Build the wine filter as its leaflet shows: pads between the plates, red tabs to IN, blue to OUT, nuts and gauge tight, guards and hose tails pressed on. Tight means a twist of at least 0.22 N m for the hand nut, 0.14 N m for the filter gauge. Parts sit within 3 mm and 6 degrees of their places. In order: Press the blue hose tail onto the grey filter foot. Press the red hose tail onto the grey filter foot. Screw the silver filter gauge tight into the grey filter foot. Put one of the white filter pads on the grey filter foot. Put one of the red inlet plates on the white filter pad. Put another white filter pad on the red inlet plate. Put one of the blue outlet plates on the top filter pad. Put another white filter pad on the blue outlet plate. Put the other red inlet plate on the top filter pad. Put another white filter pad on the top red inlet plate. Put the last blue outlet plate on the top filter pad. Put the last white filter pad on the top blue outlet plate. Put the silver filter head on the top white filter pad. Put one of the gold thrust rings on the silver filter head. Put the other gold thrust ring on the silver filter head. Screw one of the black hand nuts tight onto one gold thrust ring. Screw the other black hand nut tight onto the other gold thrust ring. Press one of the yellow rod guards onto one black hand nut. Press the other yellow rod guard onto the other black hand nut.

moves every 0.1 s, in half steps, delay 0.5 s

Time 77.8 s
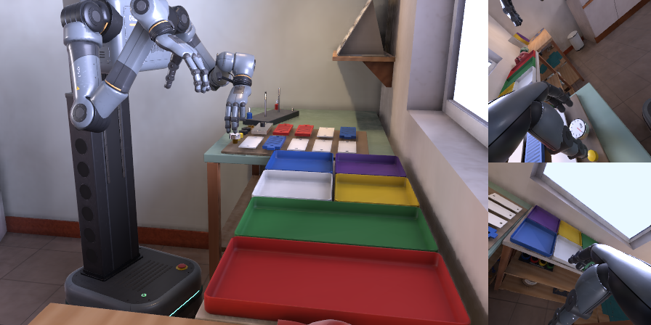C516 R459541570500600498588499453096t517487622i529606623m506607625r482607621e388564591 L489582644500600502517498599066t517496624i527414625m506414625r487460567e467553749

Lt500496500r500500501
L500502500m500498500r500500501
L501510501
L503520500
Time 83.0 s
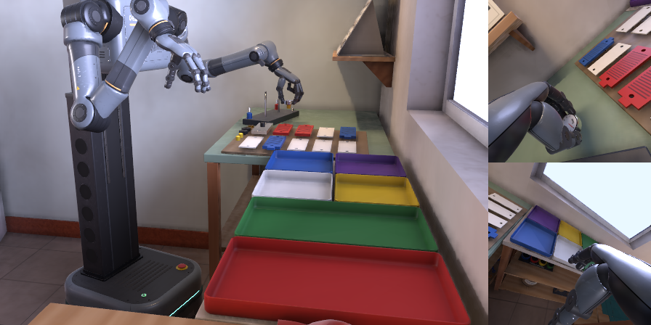C516 R459541570500600498589499453096t517487622i529606623m506607625r482607621e388564591 L544574735499600500402499519029t517477623i525432625m506430624r486457556e438548771

L514492578501462499500
L514498578500462500500
L512508577501464501500
L512520568501468499500
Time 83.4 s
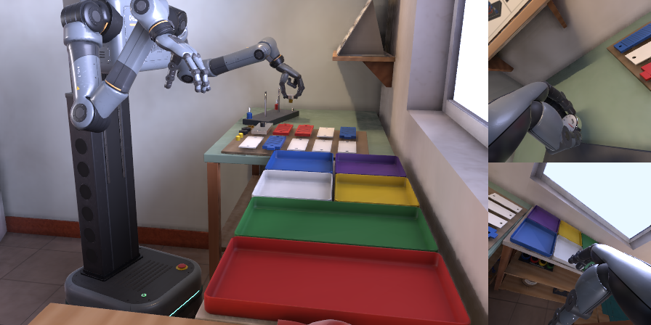C516 R459541570500600498589499453096t517487622i529606623m506607625r482607621e388564591 L548571753499600499400499490029t517477623i525432625m506430624r486457556e438549770

L509534555501474499500
L503540535501482499500
L502534517
L501524504
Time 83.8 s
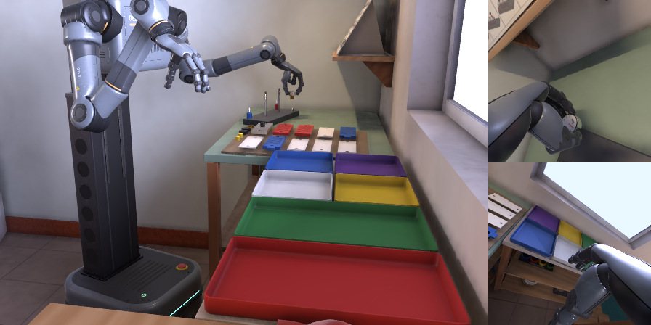C516 R459541570500600498588499453096t517487622i529606623m506607625r482607621e388564591 L551571770499600499407499463029t517477623i525432625m506430624r486457556e441549769

L499516499500500500500
L499508499
L500504500
hold
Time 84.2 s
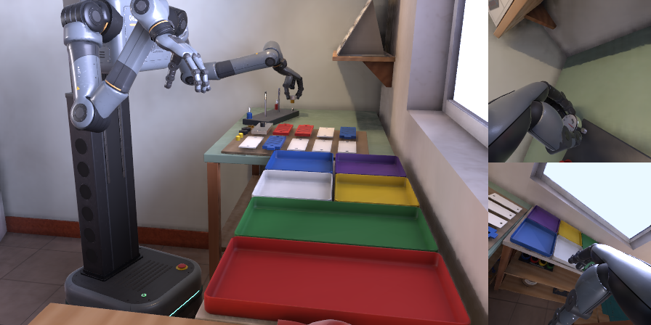C516 R459541571500600498589499453096t517487622i529606623m506607625r482607621e388564591 L553578779500600499413500450029t517477623i525432625m506430624r486457556e441551767

hold
hold
L500502497501500501500
L503504497
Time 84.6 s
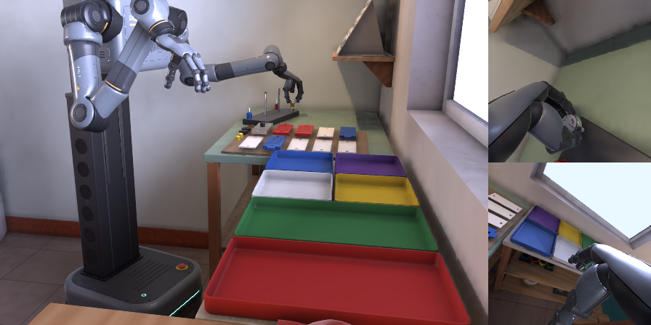C516 R459541570500600498588499453096t517487622i529606623m506607625r482607621e388564591 L553581779500600499413500450029t517477623i525432625m506430624r486457556e441551767

L501504499
L500504500
L500506500
L500506500
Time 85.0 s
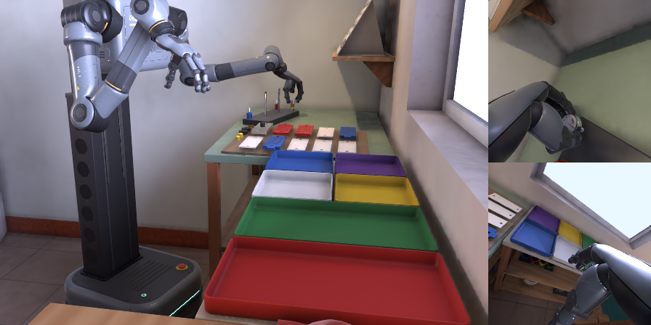C516 R459541570500600498588499453096t517487622i529606623m506607625r482607621e388564591 L553581778500600499413499450029t517477623i525432625m506430624r486457556e441551767

L499506499
L499506499
hold
hold
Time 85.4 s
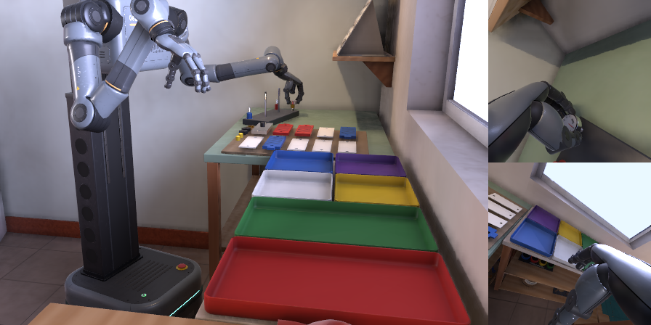C516 R459541570500600498588499453096t517487622i529606623m506607625r482607621e388564591 L553582778499600500413499450029t517477623i525432625m506430624r486457556e442551767

L500500500
hold
hold
L500502500
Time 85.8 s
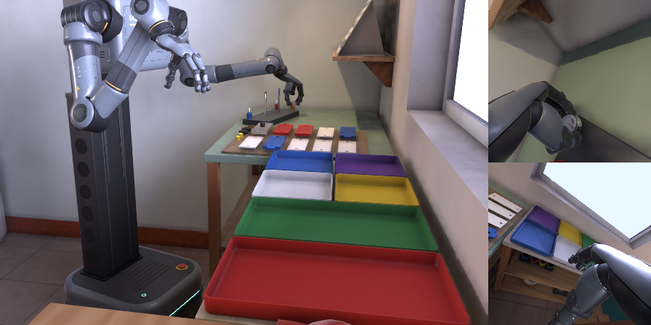C516 R459541570500600498588499453096t517487622i529606623m506607625r482607621e388564591 L553583778499600500413499450029t517477623i525432625m506430624r486457556e441552766

L499504499501506499500
L497502500501538499500
L496500498500570500500
L494502500499588501500
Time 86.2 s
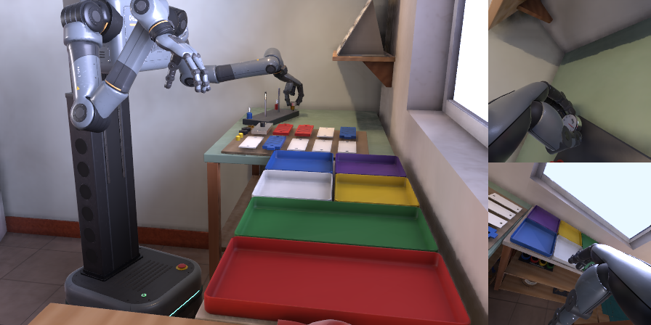C516 R459541570500600498588499453096t517487622i529606623m506607625r482607621e388564591 L553583778499600500413499450029t517477623i525432625m506430624r486457556e441552766

L494502500499592501500
L494502500499592501500
L496502501497584500500
L497500500499554499500
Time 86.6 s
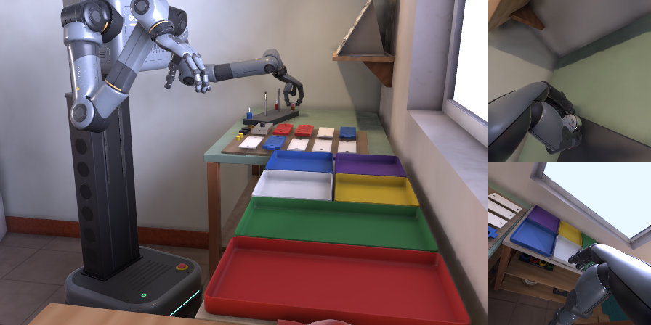C516 R459541570500600498589499453096t517487622i529606623m506607625r482607621e388564591 L553584778500600500403500475029t517476623i525432625m506430624r486457556e439548770

L497500500
hold
hold
Lt501488497i500507498m500506498
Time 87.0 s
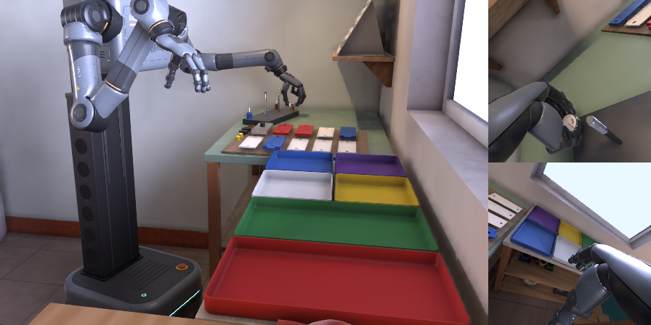C516 R459541570500600498588499453096t517487622i529606623m506607625r482607621e388564591 L551584777499600500408499539029t517476623i525432625m506430624r486457556e442537779

L497498500t501500500i500501500m500501500
Lt500501500i500499500m500499500
Lt500501500i500499500m500499500
L499500501500492500500t500502500i500498500m500498500
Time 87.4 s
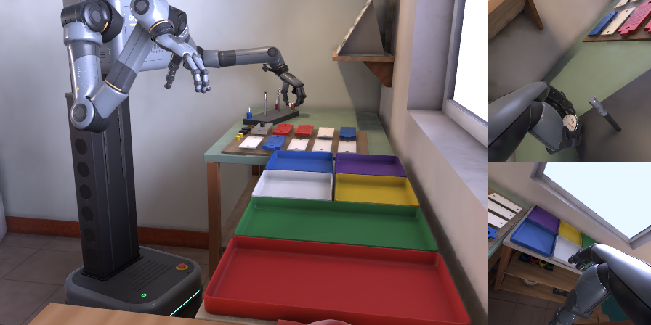C516 R459541570500600498588499453096t517487622i529606623m506607625r482607621e388564591 L551584777500600500412500547029t517476623i525432625m506430624r486457556e443536779

L501502504500484500500t500501500i500500499m500500499
L504504504500480500500t500505500i501494500m500495500r500501502
L504502504500482500500t500504500i501494500r500501505
L508500506m500497500r500502506
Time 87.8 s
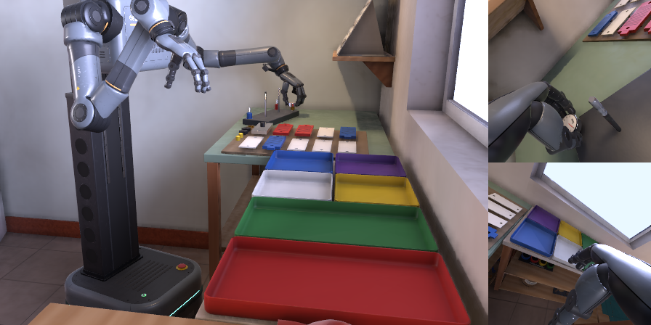C516 R459541571500600498588499453096t517487622i529606623m506607625r482607621e388564591 L551584777500600500412500547033t517478623i526430625m506428625r486457556e443536779

L515498510i500499500r500502506
L524498513500500500500m500501500r500501505
L532500514
L542500501t499499500r500500502
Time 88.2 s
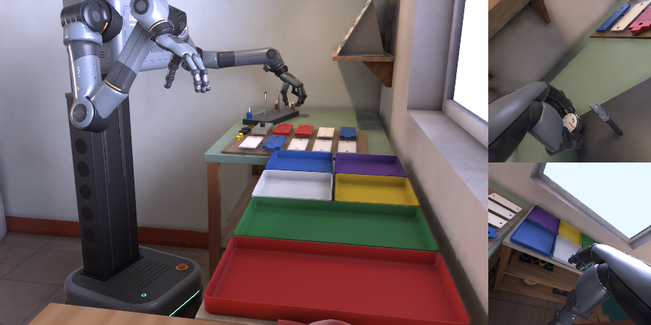C516 R459541570500600498588499453096t517487622i529606623m506607625r482607621e388564591 L552584778500600500407500536042t517482623i526425625m506424624r487458559e441538779

L547500486t500497500
L536500466t501494500
R500502497 L517500448t503492500
L489500445t507493500
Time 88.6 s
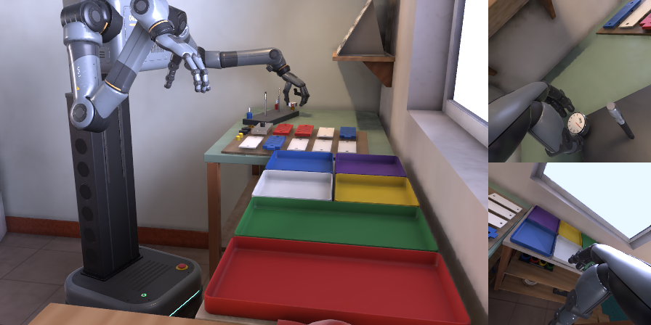C516 R459541571500600498589499454096t517487622i529606623m506607625r482607621e388564591 L556584781499600500406500535045t517485624i526424625m506424624r487460565e447537778

R496500496 L466502452t509498501
L448504483t509505501
R499498501 L447504514t505508501
L464504537t502507501
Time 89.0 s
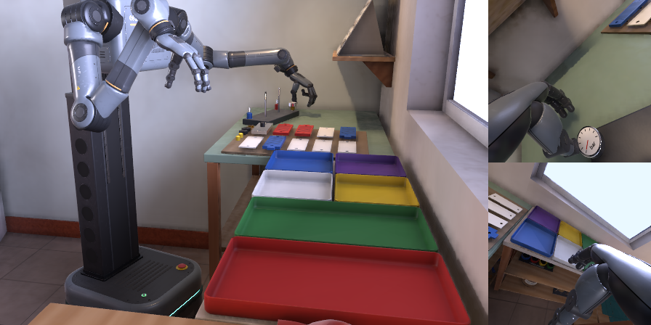C516 R460541571500600498589499454096t517487622i529606623m506607625r482607621e388564591 L564584777500600500406500535041t509481623i526424625m506424624r487460566e453537776

R504498504 L482504550t499507501
L507502548t496506501
L532502539t493502500
R500500500 L548502512
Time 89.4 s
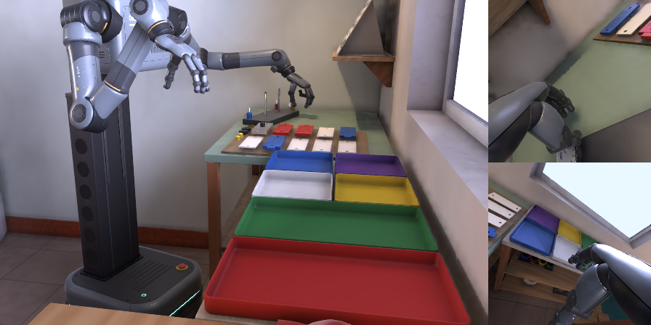C516 R459541570500600498588499453096t517487622i529606623m506607625r482607621e388564591 L556584771500600500406500535037t521477623i526424625m506424624r487460566e445538777

L550500488t496496499
L535498464t498494499
L514496448t501491500
R497502497 L489498445t506491500
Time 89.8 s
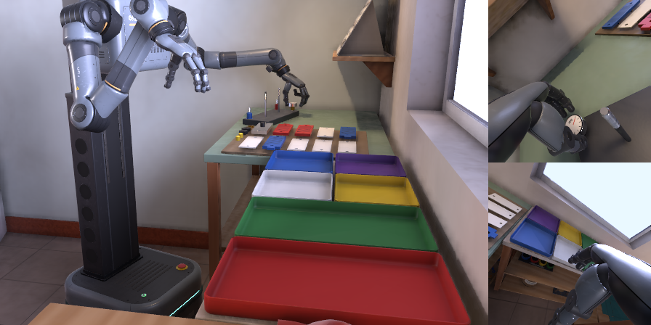C516 R459541571500600498589499453096t517487622i529606623m506607625r482607621e389564590 L556585781499600500406500534048t520488624i526424625m506424624r487460566e446537778

L467500451t509494501
L447504479t511503501
L443506513t507508502
R500498506 L461506540t504509501
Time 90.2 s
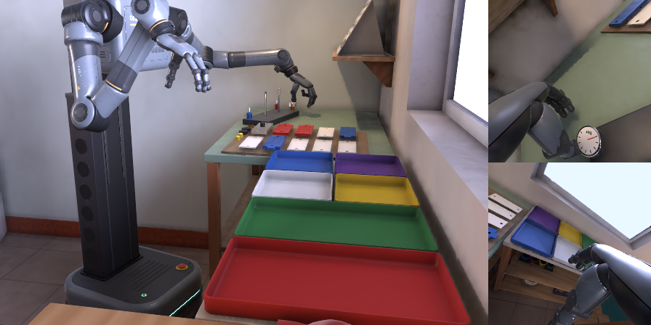C516 R460541571500600498589499454096t517487622i529606623m506607625r482607621e389564591 L564585777500600500406500535044t507484622i526424625m506424624r487460566e453537776

R504498507 L480506552t500509501
R506500503 L507504551t497508501
L530502540
L544500514t495500500
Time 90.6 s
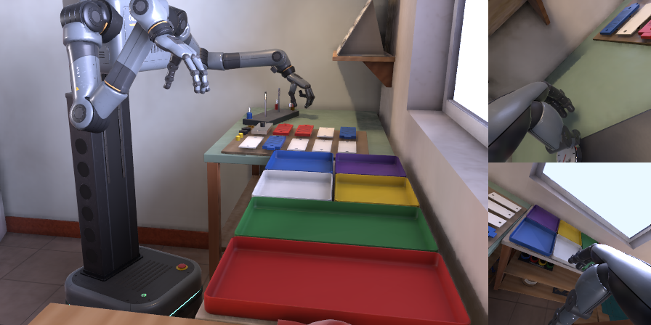C516 R459541570500600499588499453096t517487622i529606623m506607625r482607621e388564591 L556584770500600500406500535035t521476623i526424625m506424624r487460566e445539777

R499500499 L547500488t495497499
L536498466t496494499
R497500497 L518498450t500491499
L491498445t505490500
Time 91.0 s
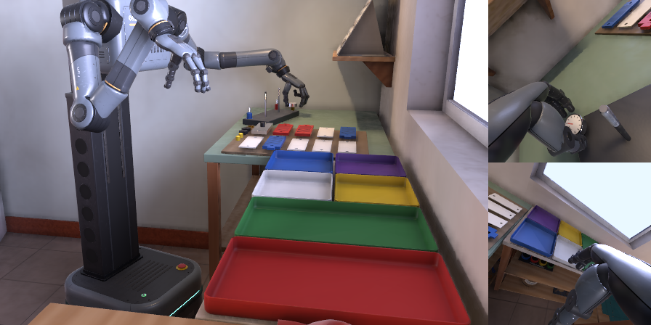C516 R460541571500600498589499454096t517487622i529606623m506607625r482607621e388564591 L557585781499600500406500534048t520488624i526424625m506424624r487460566e446537778

R497502494 L467500448t509492501
L447502473t510501502
L442504508t509508502
R500496506 L459504541t506510501
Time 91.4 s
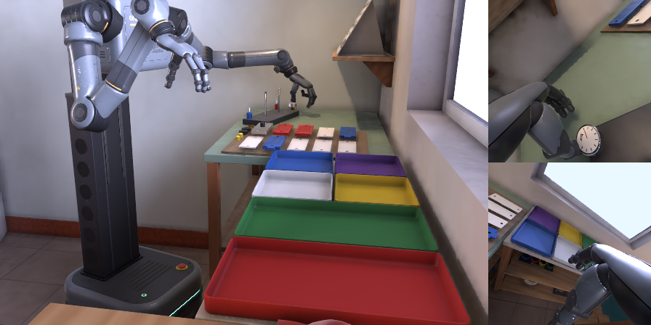C516 R460541571500600498589499454096t517487622i529606623m506607625r482607621e388564591 L563585777500600500406500535046t507487622i526424625m506424624r487460566e453537776

R505496509 L480506558t502510501
L506506552t497509501
L529504539t495504500
L545502512t496500500
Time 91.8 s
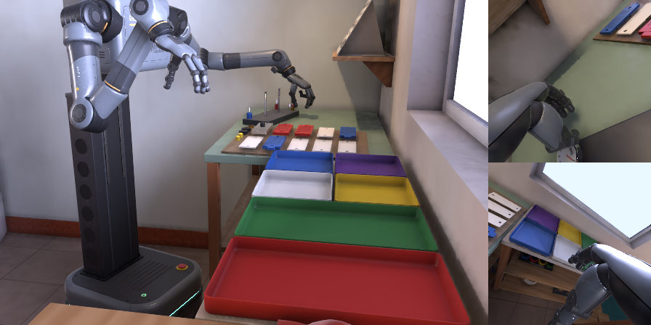C516 R459541569500600499588499453096t517487622i529606623m506607625r482607621e388564591 L556584770500600500406500535034t519474623i526424625m506424624r487460566e445539777

R499500499 L548500487t495496500
L535498464t495493500
R497502497 L517498448t499490500e509500497
L491498445t505489500e484504504
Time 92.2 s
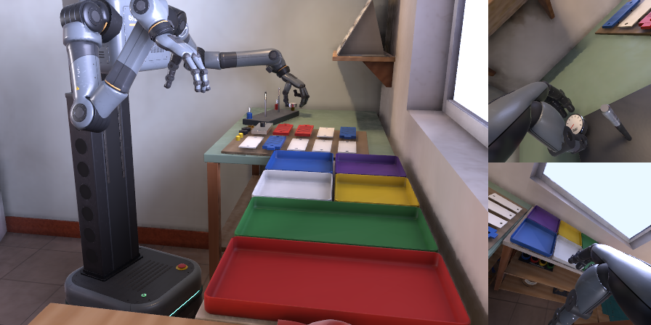C516 R460541571500600498589499454096t517487622i529606623m506607625r482607621e388564591 L556585781500600500406500535048t522488624i526424625m506424624r487460566e446537778

L466500452t509492500
L447504479t511501501
L445504511t507507501
R501498504 L458506537t504510501
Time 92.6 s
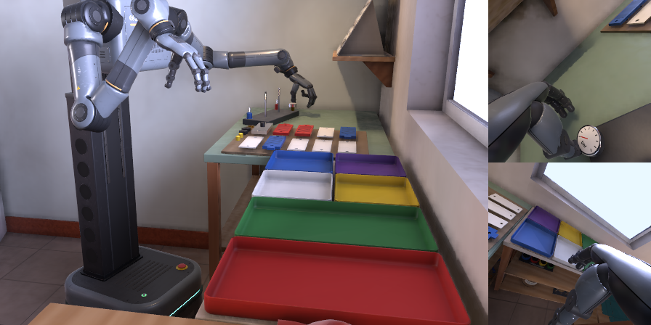C516 R460541571500600498589499454096t517487622i529606623m506607625r482607621e388564591 L564585777500600500406500535046t507486623i526424625m506424624r487460566e453536776

R504498507 L479506553t500511501
R504498504 L504504557t496512501
R503498503 L524506552t492515502
L540506534503500500500t486511501
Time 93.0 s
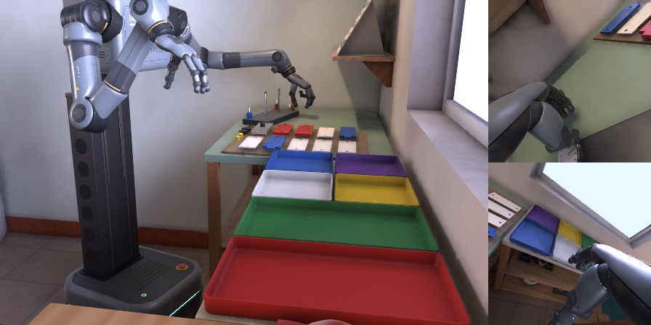C516 R459541569500600499588499453096t517487622i529606623m506607625r482607621e388564591 L557585770500600500406500535033t520474623i526424625m506424624r487460566e445538778

L545508512t482506501
L538508491t479499501
L525506474t477490501
R503500503 L502506465t478482500
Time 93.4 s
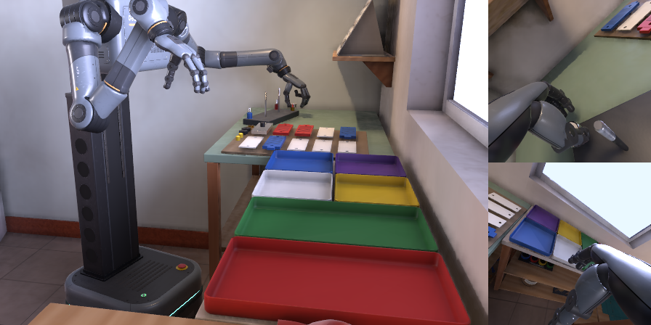C516 R459541569501600499588499453096t517487622i529606623m506607625r482607621e388564591 L556585778499600499406500534044t534484623i526424625m506424624r487460566e447536778

L482506470t483476499
R500500500 L466504485t486474498
R499500499 L459502506t491480497
L460500530t496489498
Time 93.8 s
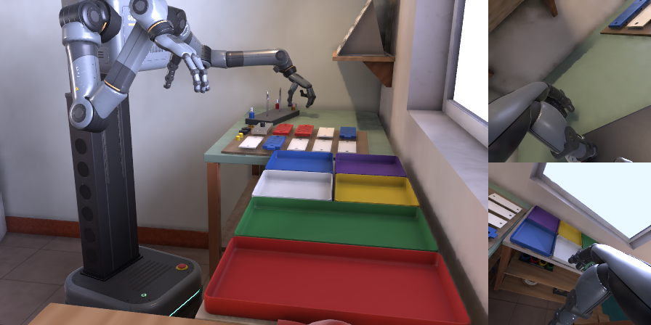C516 R459541571501600498589499454096t517487622i529606623m506607625r482607621e389564591 L561585775498600500405499532063t527503623i526424625m506424624r487460566e452536776

L468500547500502500500t497497499
L479500542t496506501
R503498506 L488502531t495514503
R504498507 L492502524t494518503
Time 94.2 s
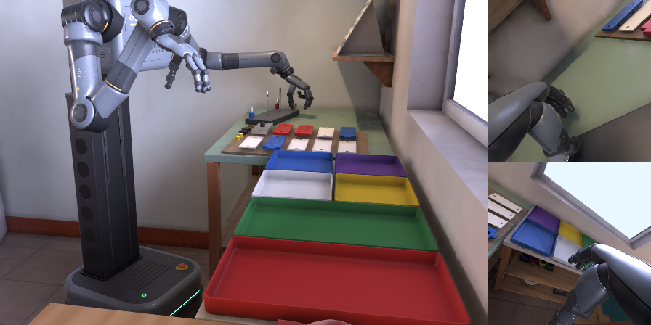C516 R459541570500600498589499454096t517487622i529606623m506607625r482607621e388564591 L555586772500600500406500534032t510472621i526424625m506424624r487460566e444538778

R504498507 L494504522501498501500t492522503
Lt492519502
L499502501t500509501
R497500497 L502498493t506500500
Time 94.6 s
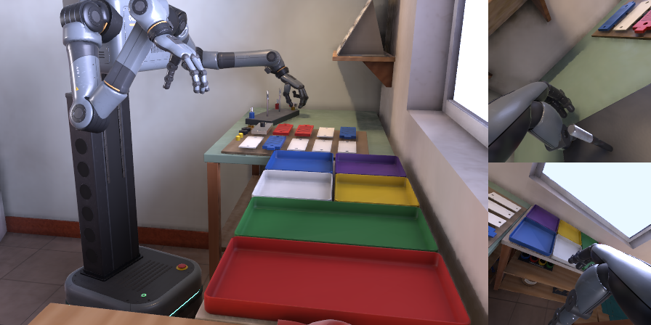C516 R459541569500600499588499453096t517487622i529606623m506607625r482607621e388564591 L552586775500600499406500535024t517464620i526424625m506424624r487460566e442537779

R494500494 L500498492500502500500t506496500
L502498496t504496500
L501500499
hold
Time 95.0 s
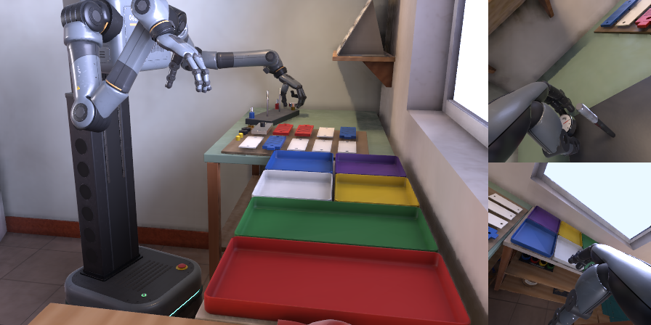C516 R460541571500600498589499454096t517487622i529606623m506607625r482607621e389564591 L551586780499600500406500534047t510487624i526424625m506424624r487460566e440537779

L500500506500492500500
L501498510500484500500t501502500i500497500m500497500
R500500500 L501496513500480500500
R501500501 L500498514500482500500t500497500i500503500m500503500
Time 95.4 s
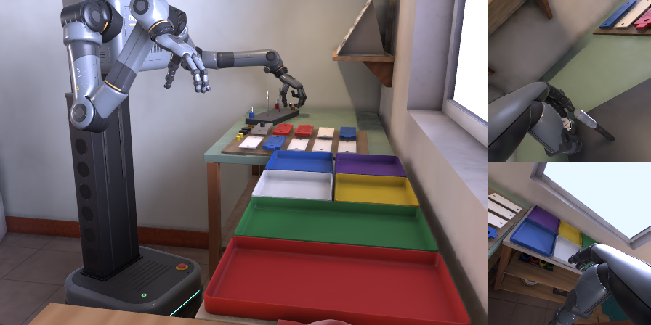C516 R459541570500600498589499454096t517487622i529606623m506607625r482607621e388564591 L552586778499600500406499535043t516483624i526424625m506424624r487460566e441537779

L500498511500486500500t500490500i499510500m500510500
L500498506500490500500t500488500i499512500m500512500
L501498501500494500500t500497500i500501500m500501500
Lt501491498i500501499m500503498r500499498
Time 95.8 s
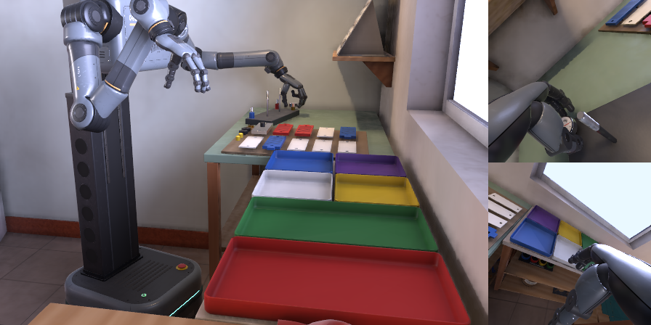C516 R459541570500600498588499453096t517487622i529606623m506607625r482607621e388564591 L552586780499600499403499526046t517484624i526422625m506422625r487460566e441538779

Lt502481494i500506498m500508496r500500497
Lt502477493i499510498m500511496r500500497
Lr500500497
L500498500501506499500t502476493i499513497m500514496r500500497
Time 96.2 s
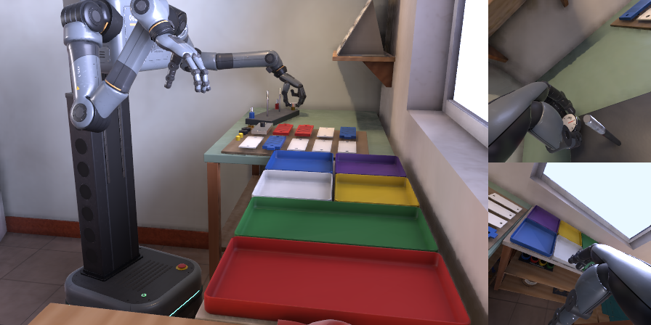C516 R459541570500600498588499453096t517487622i529606623m506607625r482607621e388564591 L553585781499600499402499518032t517478624i526430625m506428625r487460566e440538778

L499500501501542501500i499512497r500500497
L499500501501580501500t502479494i499510497m500512496r500500497
L499498501500596500500t500478493i499512497m500513496
L497496500497594500500t498476492r500499498
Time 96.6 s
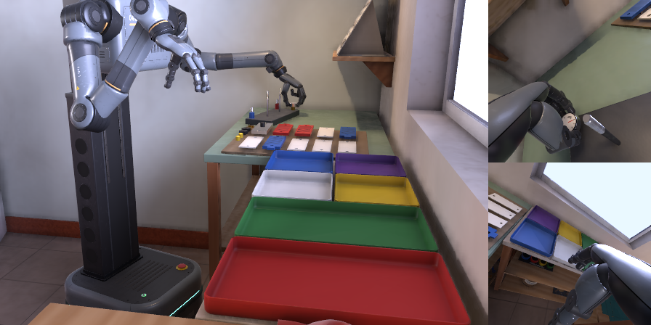C516 R459541571500600498588499453096t517487622i529606623m506607625r482607621e388564591 L552585781499600499402499518029t517475623i526430624m506428624r487460563e440538778

L499496501499562499500r500499498
L501496504500524500500t494478493
L503496503
Lt492479493m500514495r500499499
